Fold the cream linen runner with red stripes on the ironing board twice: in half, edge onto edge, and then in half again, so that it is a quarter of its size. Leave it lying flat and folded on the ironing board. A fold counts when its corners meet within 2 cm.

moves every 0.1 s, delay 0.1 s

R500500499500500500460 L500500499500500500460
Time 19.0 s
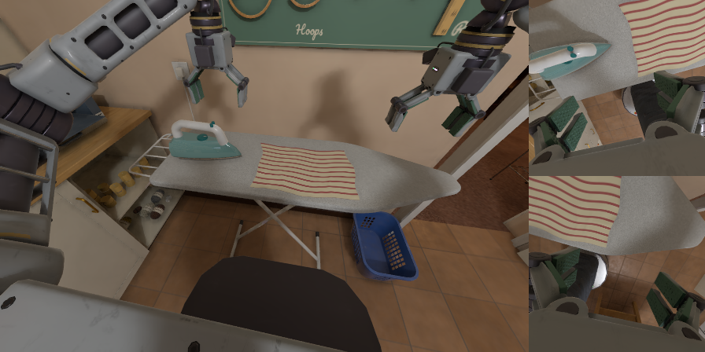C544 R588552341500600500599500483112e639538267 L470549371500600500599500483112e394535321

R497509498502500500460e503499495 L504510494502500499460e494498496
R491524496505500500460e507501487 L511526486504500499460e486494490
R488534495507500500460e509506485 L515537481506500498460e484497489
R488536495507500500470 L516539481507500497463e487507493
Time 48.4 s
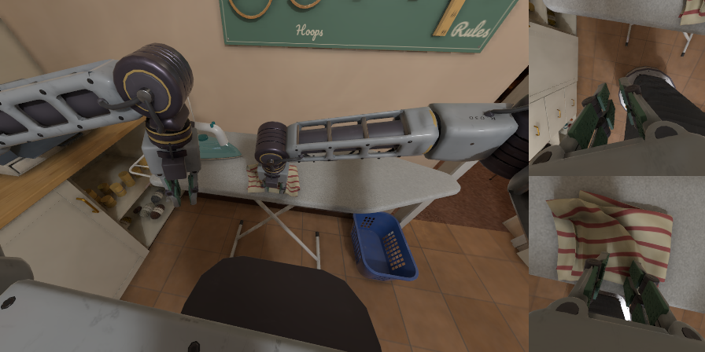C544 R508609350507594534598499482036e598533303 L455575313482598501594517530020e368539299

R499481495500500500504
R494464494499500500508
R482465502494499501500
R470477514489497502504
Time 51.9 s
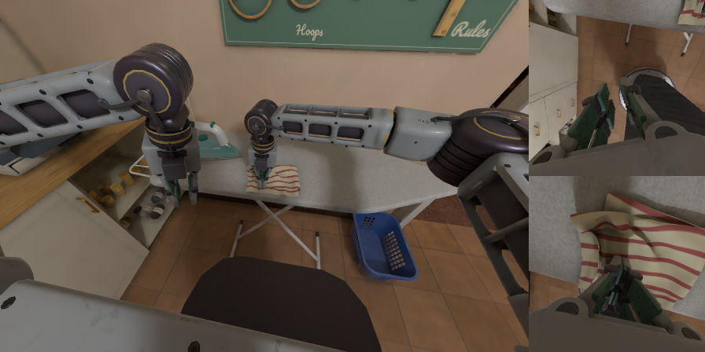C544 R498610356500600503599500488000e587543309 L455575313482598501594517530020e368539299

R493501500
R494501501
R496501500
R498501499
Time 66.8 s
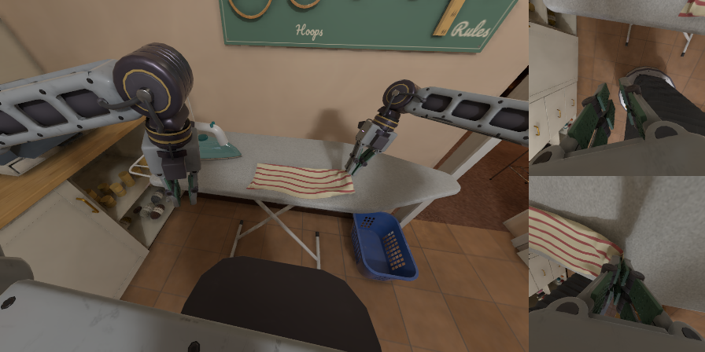C544 R573599360467592480593529478003e631536279 L455575313482598501594517530020e368539299

R508515507510500498500
hold
R500500500
hold
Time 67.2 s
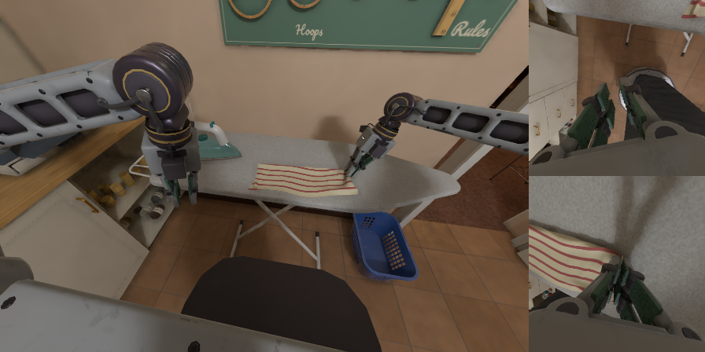C544 R577607366470595495594529483003e633537277 L455575313482598501594517530020e368539299

hold
hold
R500501499500500500515
R501503498501500499519
R507502496503500493500
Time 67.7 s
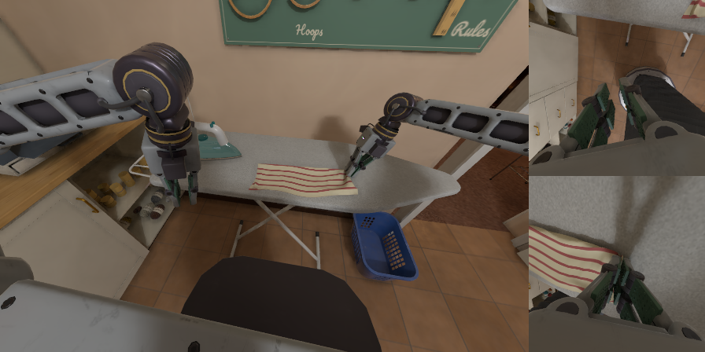C544 R577607366470595495594529483005e633537277 L455575313482598501594517530020e368539299

R513501494503499487500
R515500492501499484500
R516499490499499484500
R511487489498499485500
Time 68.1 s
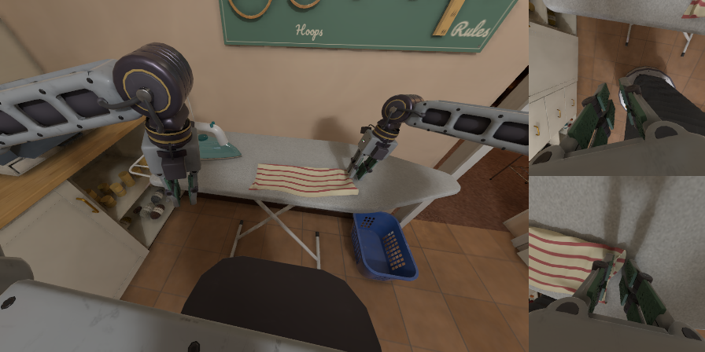C544 R582608364485599498598514484022e633534276 L455575313482598501594517530020e368539299

R504476487498500486523e493480501
R494476480500501494500e501483491
R486483472502503502540
R483487467504504506537
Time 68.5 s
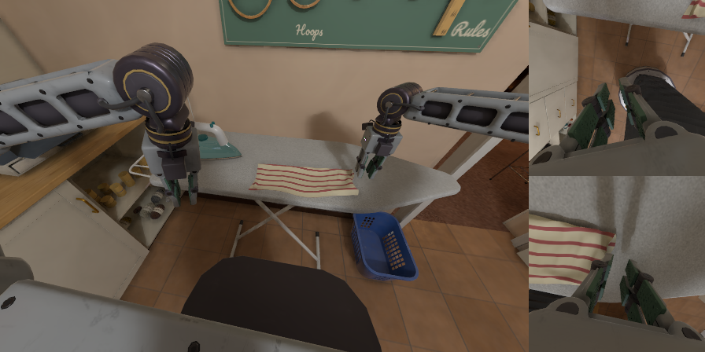C544 R584601358502600497599497484030e632528274 L455575313482598501594517530020e368539299

R482486470504503507500
R488491481502502505500
R495497493
hold
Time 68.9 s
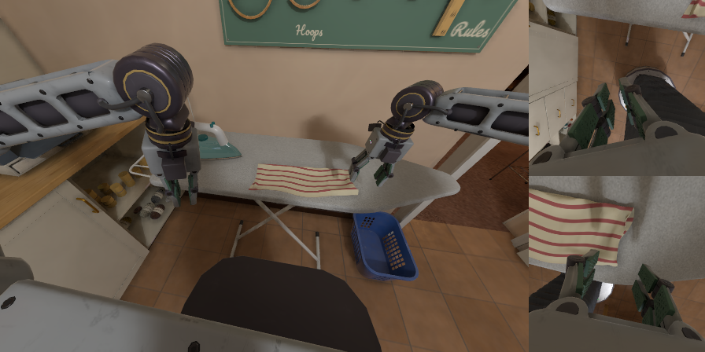C544 R578596347494600502598506479067e639528264 L455575314482598501594517530020e368539299

hold
R498515514
R496530528
R495536523499500500500e486507526
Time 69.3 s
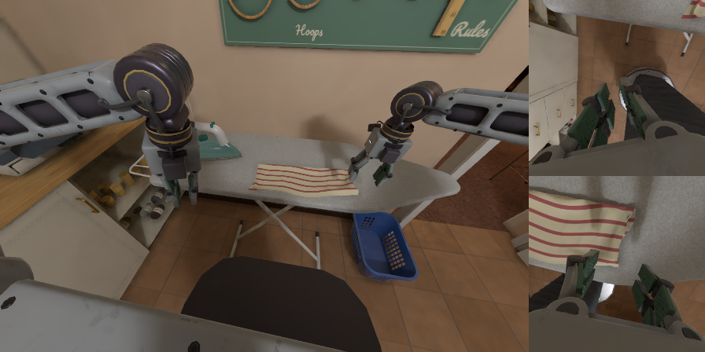C544 R577598350494600502598506479067e638529267 L455575314482598501594517530020e368539300

R496530509e493505513
R498517500
hold
hold
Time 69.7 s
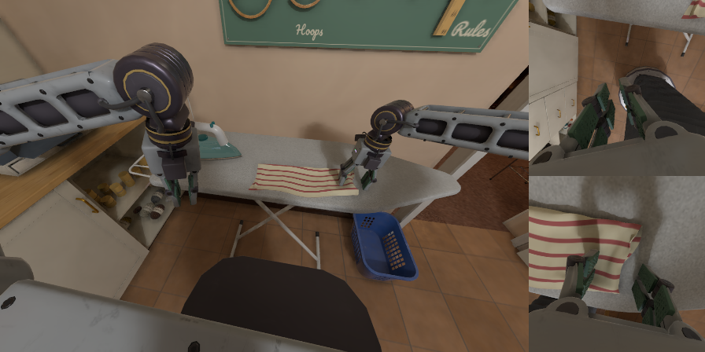C544 R576610355494600500598506479067e634531273 L455575313482598501594517530020e368539299

hold
R500501500
R500502499
R499504499
R497505500
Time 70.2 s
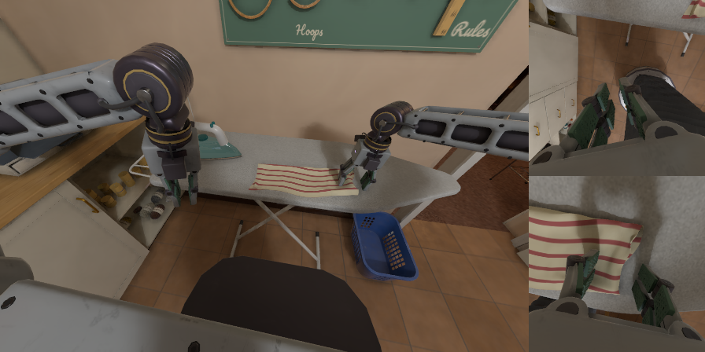C544 R576610356494600501598506479067e634531273 L455575313482598501594517530020e368539299

R494504500500500500480
R492502501
R489503501500500500461
R488504501
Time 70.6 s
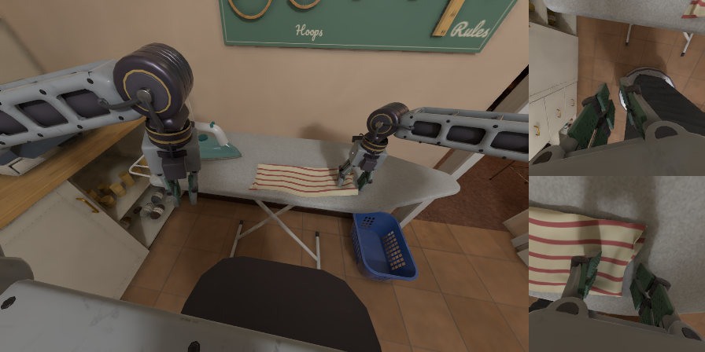C544 R574611356495600501598505479052e633531275 L455575314482598501594517530020e368539299

R487504501500499501490
R489504501500499502490
R491504500500500501490
R493503500500500501491
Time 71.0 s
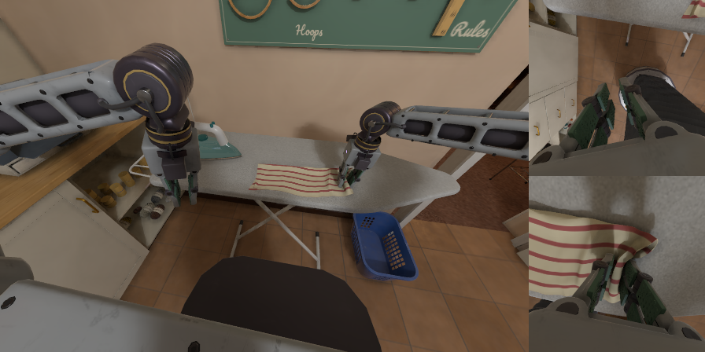C544 R570611357494600501598506479017e631531278 L455575314482598501594517530020e368539299

R495503499500500500493
R497503499500500500500
hold
hold
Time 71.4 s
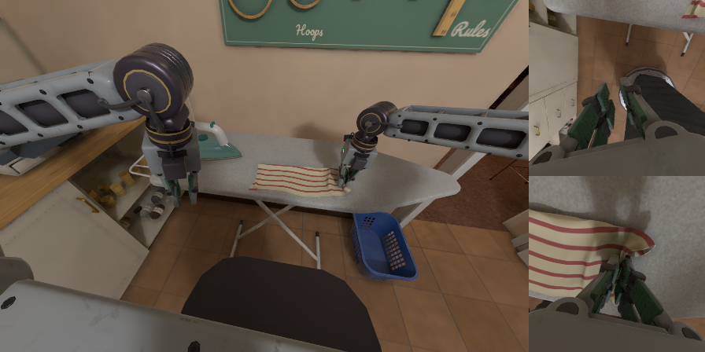C544 R568611358494600501598506479006e630531278 L455575313482598501594517530020e368539299

hold
hold
R495490499499500499500
R489480499499500497500
R487474500499500496500
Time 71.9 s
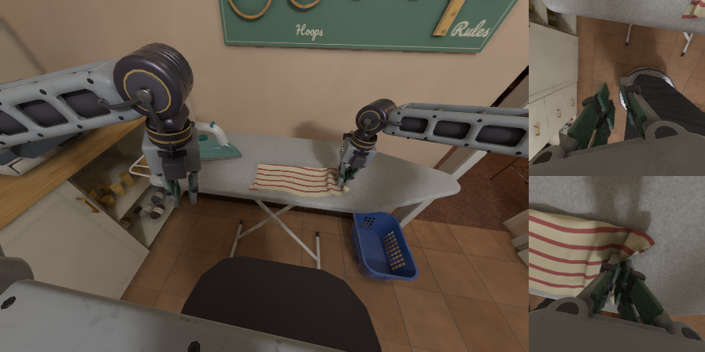C544 R566608358495600501598505479005e629530279 L455575313482598501594517530020e368539299

R488476499499501497500
R493485499499501498500
R498495500500500499500
hold
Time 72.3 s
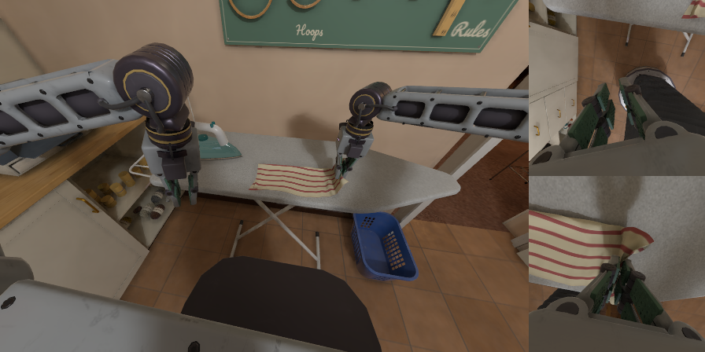C544 R563600358500600499598500478005e626526281 L455575313482598501594517530020e368539299

R500500499
hold
R496493499500500499500
R485476501499500496500e484485509
R473464502499501494500e473477515
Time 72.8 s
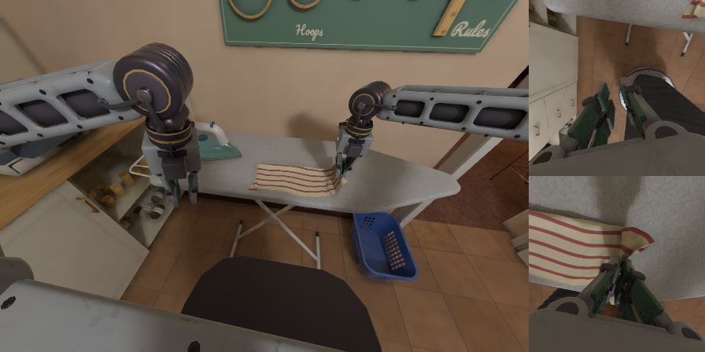C544 R562599358500600499598500478005e625526281 L455575313482598501594517530020e368539299

R463464502498501493500
R458470502498501493500
R454477503498500493500
R451485504499500493500e451487524
